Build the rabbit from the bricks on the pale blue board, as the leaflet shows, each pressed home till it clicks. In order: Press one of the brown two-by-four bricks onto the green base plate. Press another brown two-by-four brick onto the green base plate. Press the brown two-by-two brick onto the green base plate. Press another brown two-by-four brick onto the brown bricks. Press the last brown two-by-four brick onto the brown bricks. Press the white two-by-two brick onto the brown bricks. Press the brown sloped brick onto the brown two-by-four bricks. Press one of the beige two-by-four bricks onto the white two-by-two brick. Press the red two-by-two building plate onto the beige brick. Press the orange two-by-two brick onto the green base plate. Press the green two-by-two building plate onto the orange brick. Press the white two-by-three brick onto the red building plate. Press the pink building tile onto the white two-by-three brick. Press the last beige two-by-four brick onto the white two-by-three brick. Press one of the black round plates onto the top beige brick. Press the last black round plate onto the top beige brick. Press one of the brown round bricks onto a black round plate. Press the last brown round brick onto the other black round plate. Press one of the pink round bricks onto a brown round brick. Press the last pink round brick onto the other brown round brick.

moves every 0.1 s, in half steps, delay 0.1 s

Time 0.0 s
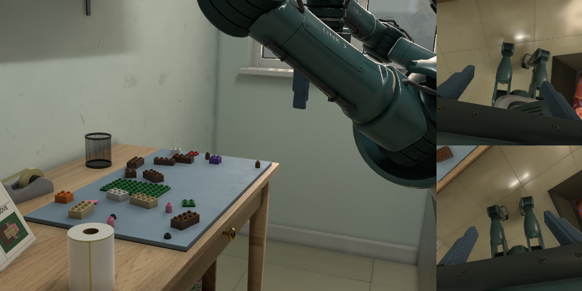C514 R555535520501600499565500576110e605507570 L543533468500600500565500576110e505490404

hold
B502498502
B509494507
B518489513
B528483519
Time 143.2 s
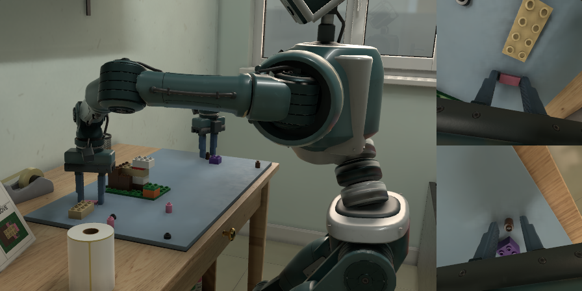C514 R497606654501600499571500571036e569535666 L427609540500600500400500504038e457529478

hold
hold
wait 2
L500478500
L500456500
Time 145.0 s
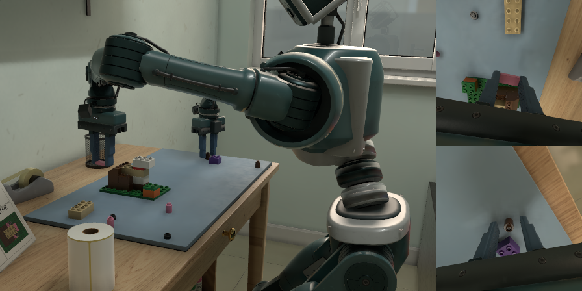C514 R497606654501600499571500571036e569536666 L433586545499600500411499546031e459517477

L517490514501534498500
L519494515500534500500
L519494515500534500500e500490510
L517494514500534500500
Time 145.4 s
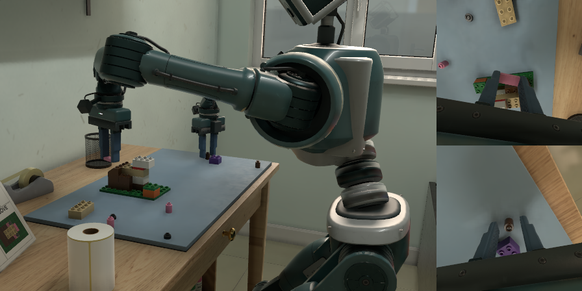C514 R497606654501600499571500571036e569536666 L437584548500600500428499570031e459517478

L519494512500534500500
L520496513500534500500
L520496516500534500500
L520498516498534499500
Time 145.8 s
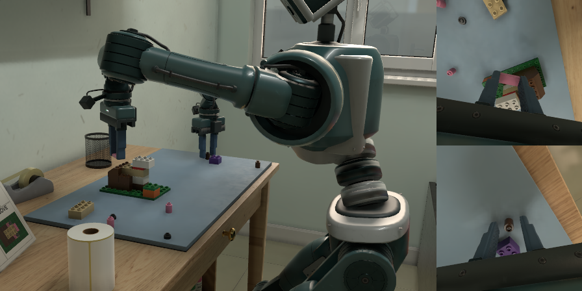C514 R497606654501600499571500571036e569535666 L441582551500600501448499586031e459516479

L522498515498534499500
L523498513500534500500
L523498513502534501500
L523498516500534500500
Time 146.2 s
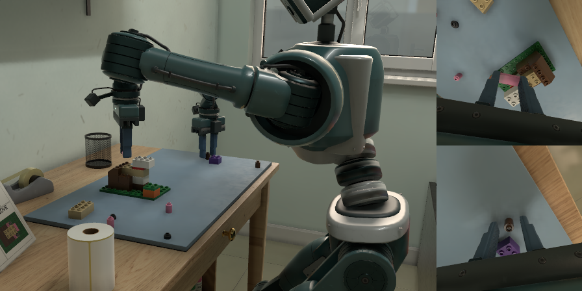C514 R497606654501600499571500571036e569535666 L445582555500600500472500596031e459516482

L523498516500534500500
L523498516500534500500
L523498516500534500500
L523500516500534500500
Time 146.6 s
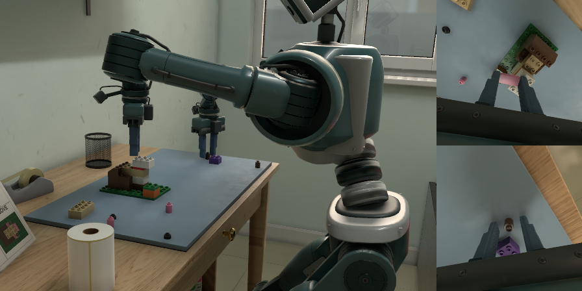C514 R497606654501600499571500571036e569535666 L450581558500600500497500600031e459516484

L524502514500534500500
L523500513500534500500
L522500515500534500500
L522502515500532500500
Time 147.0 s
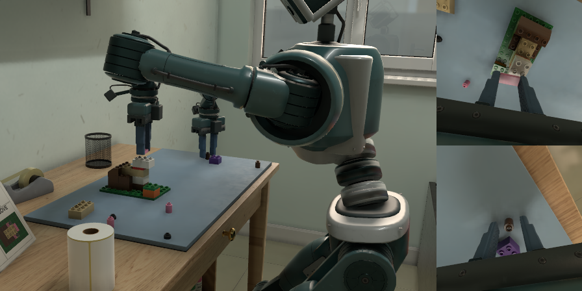C514 R497606654501600499571500571036e569535666 L455581561499600500520500598031e459517487

L517510511498522499500
L511514506500512497500e501502508
L503512502
hold
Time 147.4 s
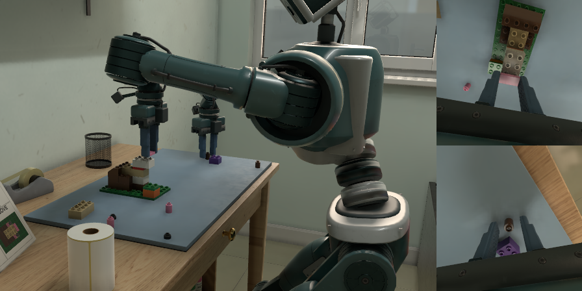C514 R497606654501600499571500571036e569535666 L458584564501600500537500593031e459518489

L500500500
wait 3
L499502502
L497504500500500503500
L499506502
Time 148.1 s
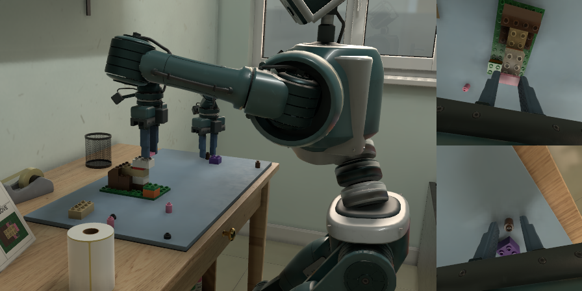C514 R497606654501600499571500571036e569535666 L458584564501600500537500593031e459518489

L499504502
L499504502
L497504500
hold
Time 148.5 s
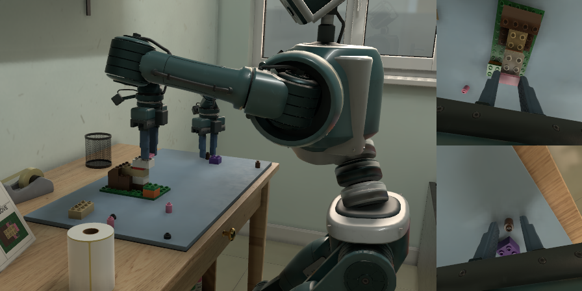C514 R497606654501600499571500571036e569535666 L458585564500600500537500593031e459518490

L500502500
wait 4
L500500500500498500500
L503502500
hold
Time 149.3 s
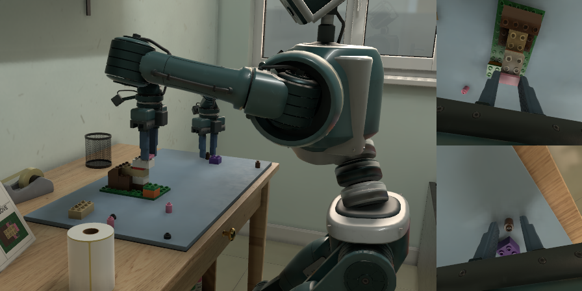C514 R497606654501600499571500571036e569535666 L458585564500600500537500593031e459518490

L500504500
L498504499
L498504499
hold
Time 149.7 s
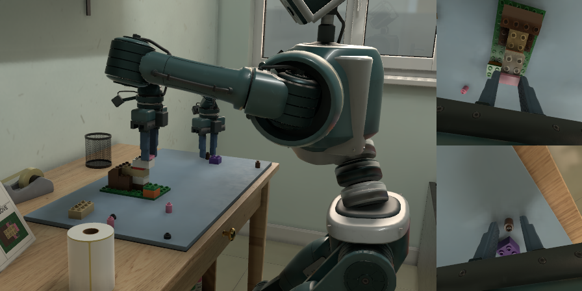C514 R497606654501600499571500571036e569535666 L458586564500600500536500593031e459519490

hold
L500506500
L500510500
L500514500
L500514500
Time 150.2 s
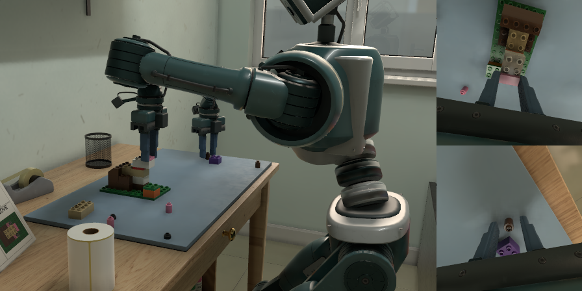C514 R497606654501600499571500571036e569535666 L458587564499600500536500593031e459519490

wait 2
L499508502
L499504502
L499500502
L500498500
L500496500
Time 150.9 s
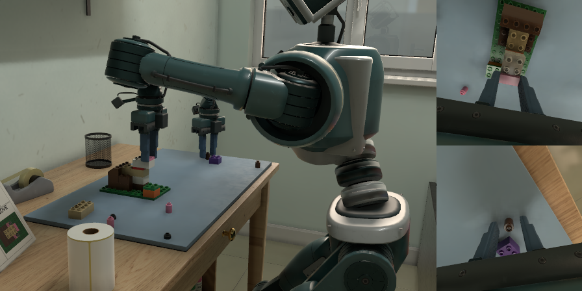C514 R497606654501600499571500571036e569536666 L458587564499600500536500593031e459519490

hold
hold
hold
L500502500
L500504500500500500514
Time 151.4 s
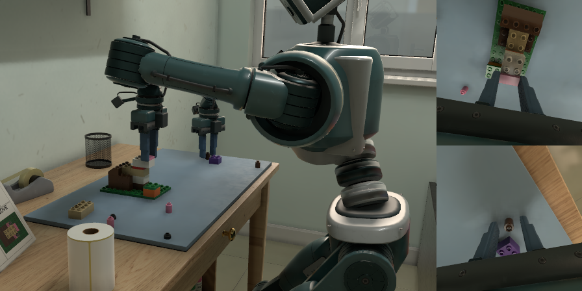C514 R497606654501600499571500571036e569535666 L458586564500600500536500593031e459519490

L500504500500500500513
hold
hold
L500500500
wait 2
L494484495500498500538
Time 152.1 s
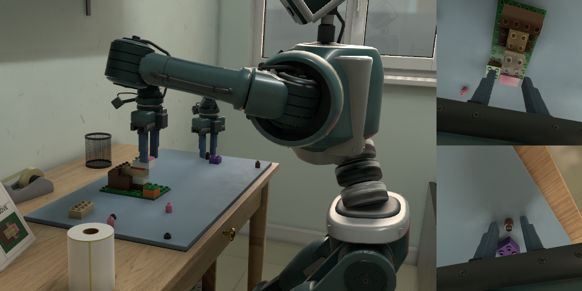C514 R497606654501600499571500571036e569535666 L458587564500600500536500593044e459519490

L487472484
L467478461500496500500
L452494439500494497500
L443504430500494497500
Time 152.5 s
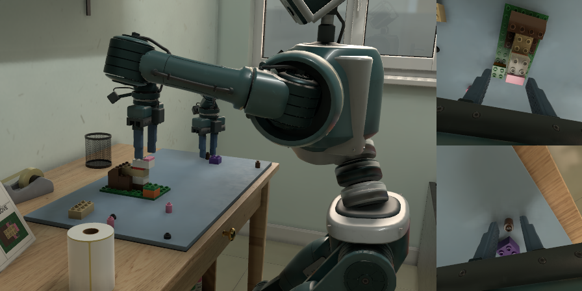C514 R497606654501600499571500571036e569535666 L454583560499600500534500594063e459518486

L442510431500494500500
L442516434500494500500e504506447
L442524434500494500500
L446532437500494500500
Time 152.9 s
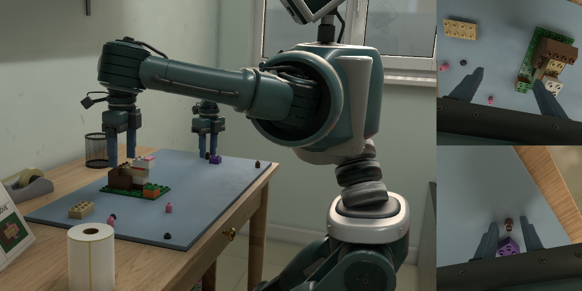C514 R497606654501600499571500571036e569536666 L442585545501600501530499595082e459520472

L448540436497494500500
L452544439499494502500
L453546443500494500500
L460556451500496500500
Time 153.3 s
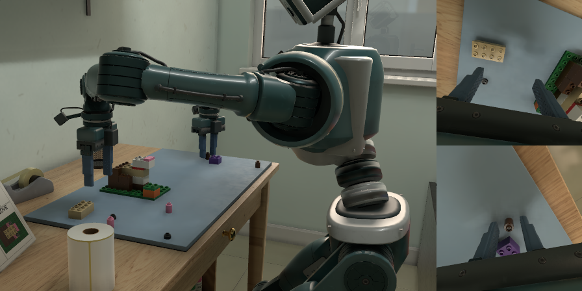C514 R497606654501600499571500571036e569536666 L431593532501600500526500597082e460524463

L467562461500496500500
L480556477
L495542491
L501524498
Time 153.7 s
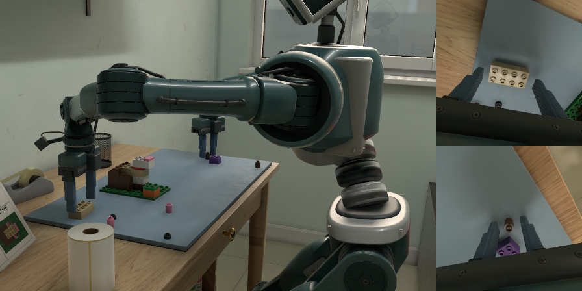C514 R497606654501600499571500571036e569536666 L424604524501600500523499597082e460530460

hold
hold
hold
L500498500500500500460
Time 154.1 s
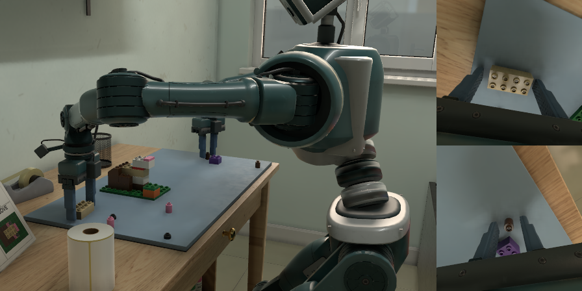C514 R497606654501600499571500571036e569536666 L424608523501600500523499597082e460532460

L500500500500500500460
L500500500500500500460
L500500500500500500460
L500500500500500500490
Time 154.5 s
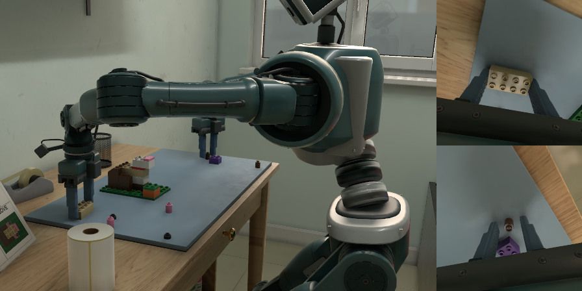C514 R497606654501600499571500571036e569536666 L424608523501600500523499597063e460532460

L500500500500500500490
L500500500500500500490
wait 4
L500480500
L502460501e501474498
L502438504
L505426507
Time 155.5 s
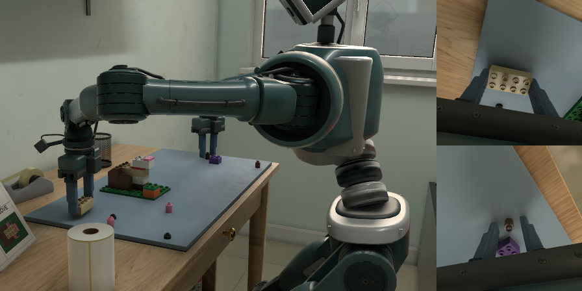C514 R497606654501600499571500571036e569536666 L424604523501600500523499597063e461529460

L512426520500502500500
L523438536500504500500
L529454554499504502500
L536468564499506502500
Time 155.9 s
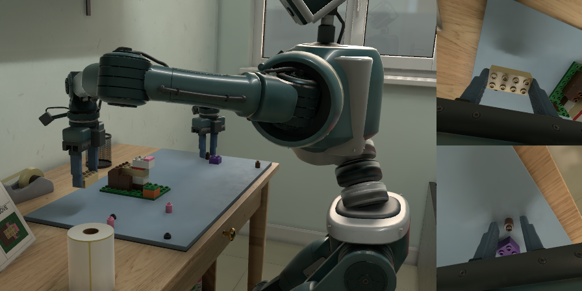C514 R497606654501600499571500571036e569536666 L427589528500600501524499597063e461523461

L542476569500506500500
L544478568500506500500
L544480568500506500500
L545484569500508500500e497484556
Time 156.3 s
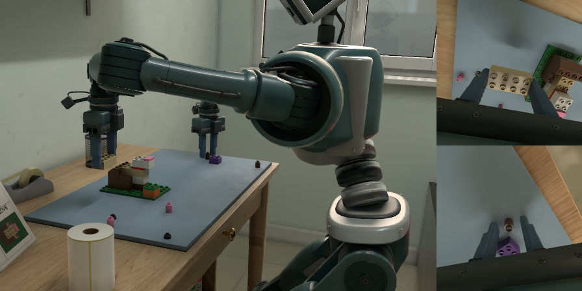C514 R497606654501600499571500571036e569536666 L435583542500600500528500596063e459520471

L545492569501508498500e500486558
L546498567501506498500
L546502567500506500500
L545500566500506500500
